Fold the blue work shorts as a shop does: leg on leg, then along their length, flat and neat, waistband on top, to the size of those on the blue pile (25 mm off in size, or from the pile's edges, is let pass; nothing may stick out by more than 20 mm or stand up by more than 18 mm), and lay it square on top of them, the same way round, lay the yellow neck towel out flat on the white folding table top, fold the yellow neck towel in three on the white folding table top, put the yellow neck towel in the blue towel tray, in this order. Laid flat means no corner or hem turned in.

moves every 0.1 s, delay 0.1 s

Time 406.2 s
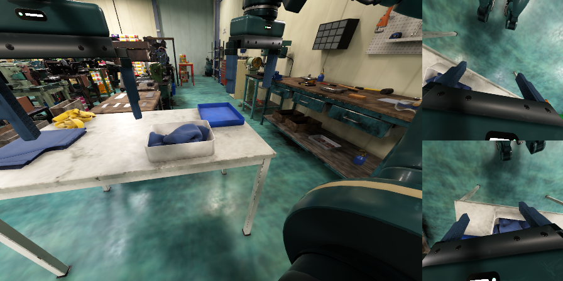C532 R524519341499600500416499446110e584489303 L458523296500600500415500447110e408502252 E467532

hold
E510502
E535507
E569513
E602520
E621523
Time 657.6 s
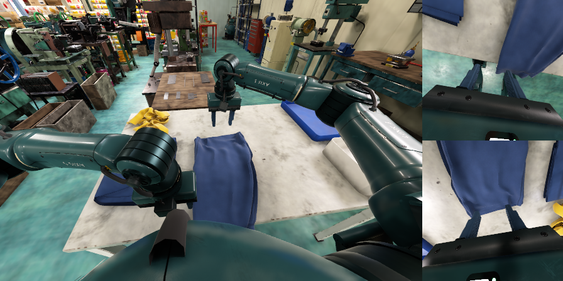C544 R513587364498600509401499488055e579542322 L479592287499600508599500511055e405546290 E488544

R541482486502500500500 L489487517503500501500
R538483487 L491488515502500500500
R533484488501500500500 L492488514502500500500
R527486490502500500500 L493489512503500501500
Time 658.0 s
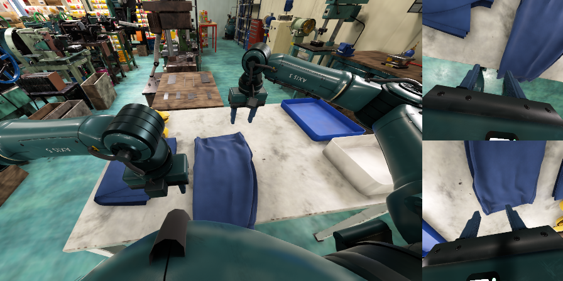C544 R530579358498599512401499488055e595539314 L475586294499599512599500510055e401543288 E488544

R516492494 L496494507
R506498498 L499498503
hold
hold
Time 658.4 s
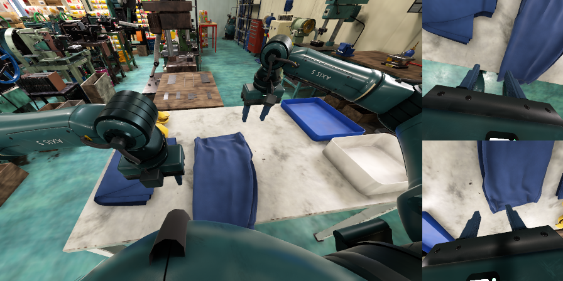C544 R538575356497599514401499488055e602538310 L473583298498599514599501510055e400541287 E488544

hold
hold
R500500500 L500500499
hold
L500500499
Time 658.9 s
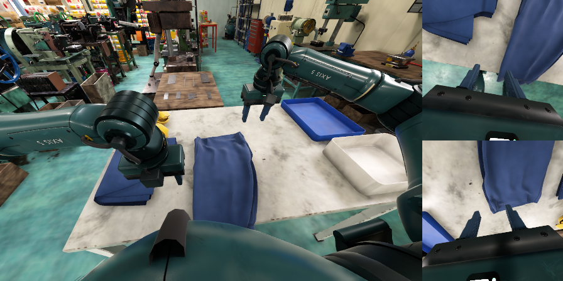C544 R538575355498599514401499488055e602538310 L473583298498599514599501510055e400541287 E488544

hold
hold
R499504503500507500500 L501503511501503499496
R498509507499514501503 L502506522503506499493
R496512509498518501500 L503509529504507499500
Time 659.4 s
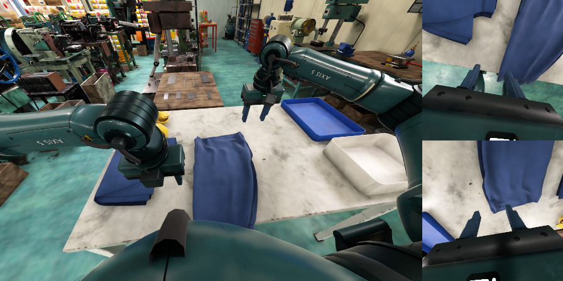C544 R538575356498599514400499491055e601538310 L473584299498599515600500509051e400541287 E488544

R496513509498518501497 L505509531504507499496
R495513510499518501500 L506510533504507499500
R495514511499518501500 L507510536505507499497
R494514511499518501500 L508510538505507499500
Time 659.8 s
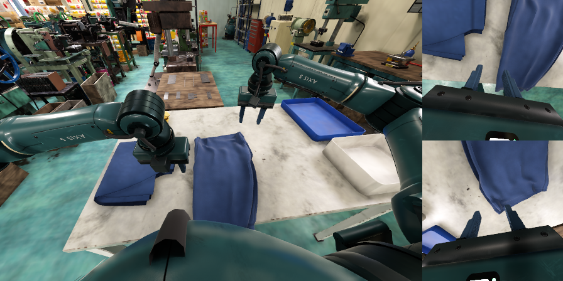C544 R536581360500599512401498517053e598540313 L475587312501598520600499499044e400544287 E488544

R495514512499518501500 L508510540504507499496
R495514512499518501500 L507510541504506499500
R495514512499518501500 L506511541505506499497
R494514512499518502500 L505511541505507499500
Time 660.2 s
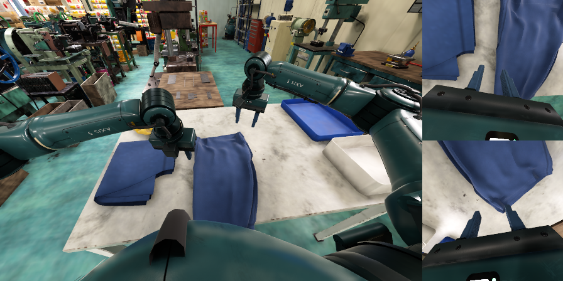C544 R534586364501600510408497539053e593542316 L478591326504597524599498490037e404546290 E488544

R495514512499518502503 L506510541505507499496
R495516511499518501500 L506511540505507499500
R495517511499518501500 L507513539504507499497
R494516511499518501495 L506513539504507499500
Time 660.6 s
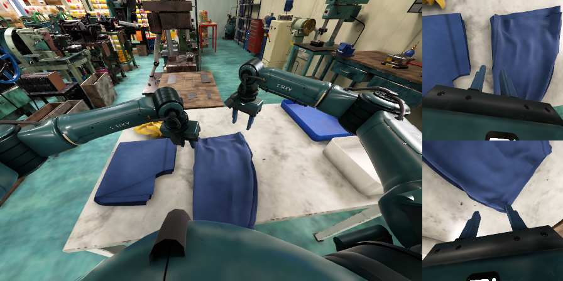C544 R532593370502600507423497564056e588545318 L480596345508595531598498479030e409548292 E488544

R494516511499517501500 L506512538505506499496
R495517510499517501500 L506512535505506499500
R495517510499518501500 L506513532504507499497
R496516509499518501500 L506513531504507498500
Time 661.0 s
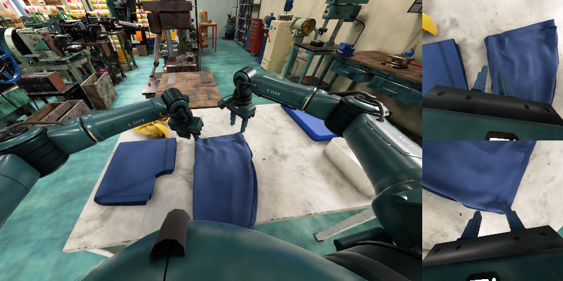C544 R530600374502600505442497582051e583548320 L483602360512593535595499470023e416551295 E488544

R496516508499518501500 L506513528505507498496
R497516506499518501500 L505514524505506499500
R498517504499518502503 L504514520505506499497
R498517502499518502500 L504514517504507499500
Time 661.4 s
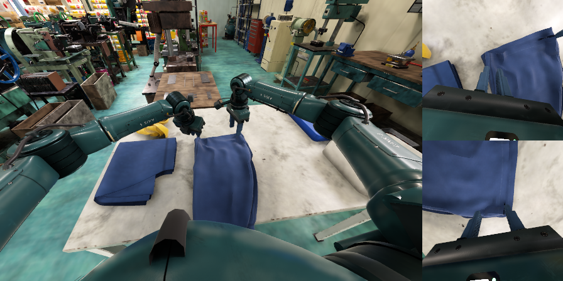C544 R528607377501600502466498594051e578551321 L485607372517591539592499461016e423554296 E488544

R498517502499516501495 L504515513504507499500
R499518501499510500500 L503518509
R500520500 L502520506
R500521500 L502522505
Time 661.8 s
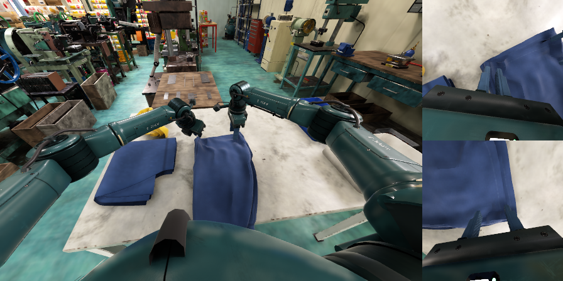C544 R527613378500600501486499599049e576555321 L486613378522588541588500453013e427558296 E488544

R500521500 L502522505
R500520499 L502523504
R500516499 L502519503
L501512501
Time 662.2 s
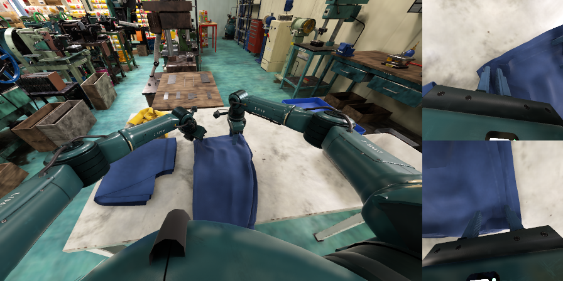C544 R527622378500600500487500599049e575558320 L487622380522588541588500453013e431562296 E488544

R500503500
hold
hold
L500501500
R502500501
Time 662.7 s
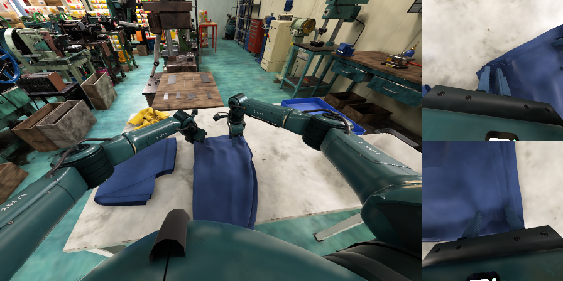C544 R527625378500600501487500599049e574560320 L487626380522588542588500453013e433564296 E488544

R507500502
R511500502
R513500502
R514500502
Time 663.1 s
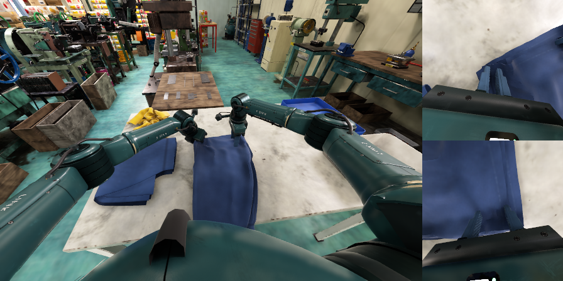C544 R530625378500600501487499599049e576559320 L487626380522588542588500453013e433564296 E488544

R515500502
R515500501
R513501501
R513501502
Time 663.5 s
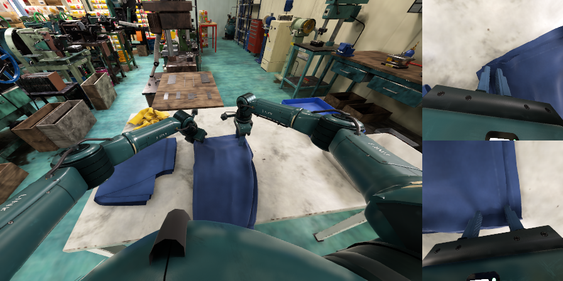C544 R536625379500600501487499599049e579559319 L487626380522588542588500453013e433564296 E488544

R512501502
R510501502
R509502501
R508503501
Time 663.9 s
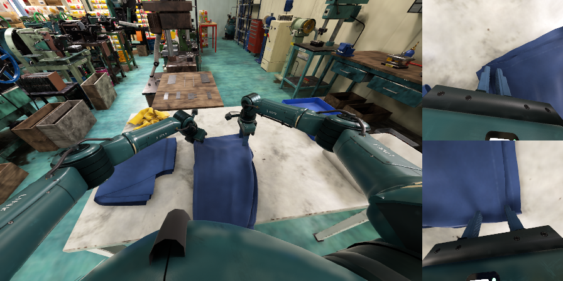C544 R541625380500600501487500599049e582559318 L487626380522588542588500453013e433564296 E488544

R507504501
R505503502
hold
R501502501
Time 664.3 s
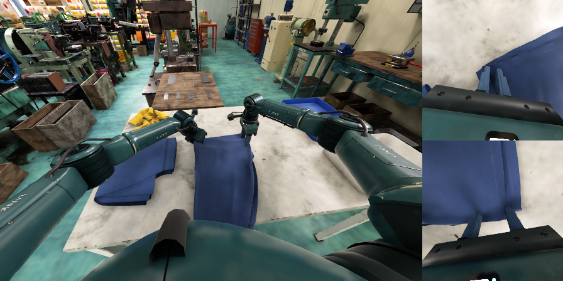C544 R543626380500600500487500599049e583559318 L487626380522588542588500453013e433564296 E488544

hold
hold
R501494500 L500494499
R501488501 L499487498
R500483501 L498481497
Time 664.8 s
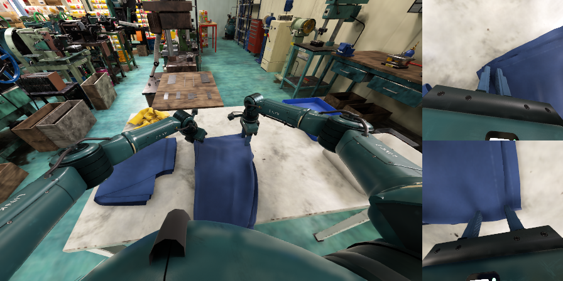C544 R544625380500600500487500599049e583559317 L487624380522588542588500453013e432563296 E488544

R500482499500501500500 L497480495500500500505
R501482497500503500500 L495480491496499501500
R502483494500505500500 L491480488492498503509
R503483490500506500500 L489479484490497504500
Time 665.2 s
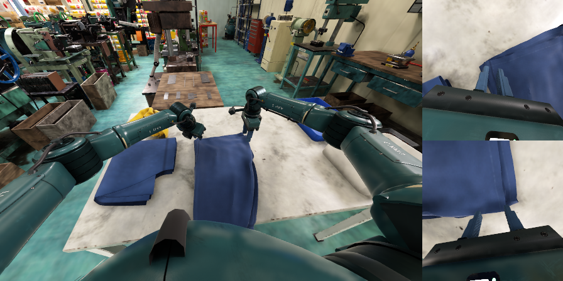C544 R544618379500600501490500599049e585556317 L485616377520590539589500454022e428560296 E488544

R506483486500506500500 L487478481490497504505
R507485483500506500500 L486480479490497504500
R507486483500506500500 L485481479489497505505
R507487484500506500500 L486483480489497505500
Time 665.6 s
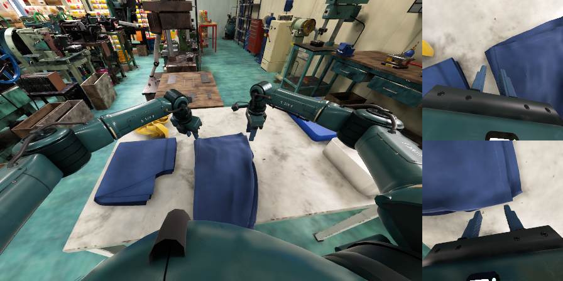C544 R546612375500600501497499600049e592553315 L481609370515595528590499457028e424554297 E488544

R506489486499505501500 L489486482490498504500
R504493491499503500500 L493491489
L497497496497499501500
R499500500500500500500
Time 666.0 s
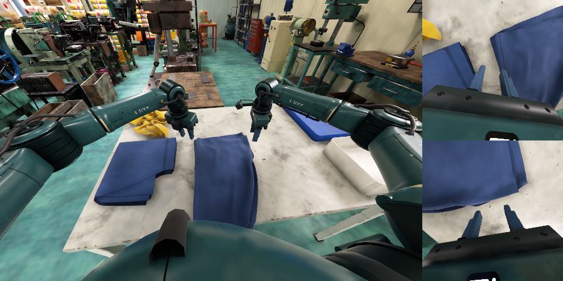C544 R548607369500600501504499600049e597552312 L476603363509598516592499460033e422549297 E488544

hold
R500501498500500500496
R499504488
R497507477500499500495
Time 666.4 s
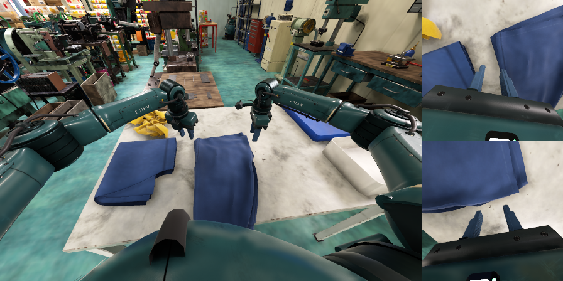C544 R548607369500600501504499600046e598552312 L476603363508598515592498461033e422549297 E488544

R495508468500498500500
R494508464500498500496
R493510463
R493513465499498500496
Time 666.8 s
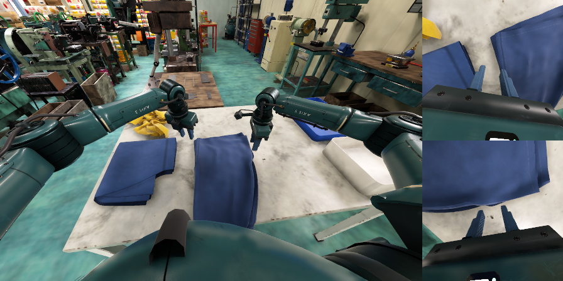C544 R546610357500600501502499600037e603553307 L476603363508598516592498461033e422549297 E488544

R494515468
R496517471500498500500
R497525475
R498530480
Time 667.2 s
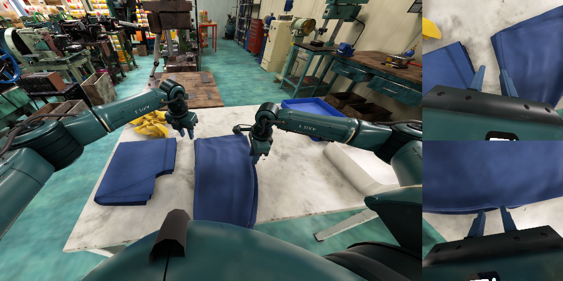C544 R544617342500600501500499600033e607555303 L476603363508598516592498461033e422549297 E488544

R499526488
R500517496
R500509500
R500506500
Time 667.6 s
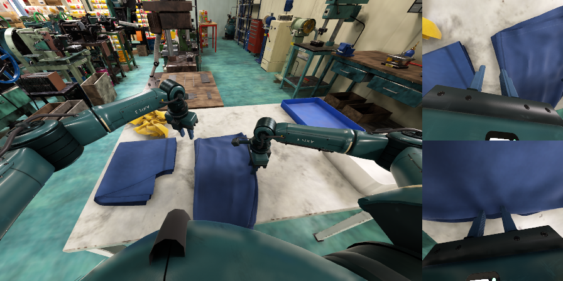C544 R544627338500600501500499600033e608559301 L476603363508598516592499461033e422549297 E488544

hold
hold
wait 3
R500496499
R500488499
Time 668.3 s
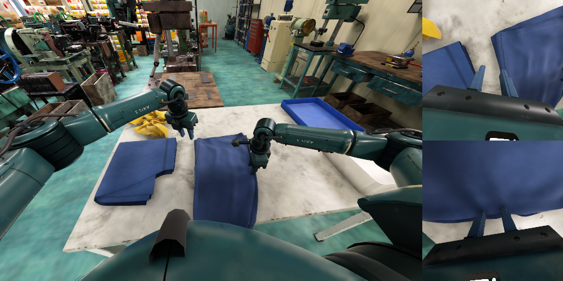C544 R544627338500600501499499600033e608559302 L476603363508598516592499461033e422549297 E488544

R501483499
R501482497 L500499500
R501487489500503500500e506491497
R501491480499505500500
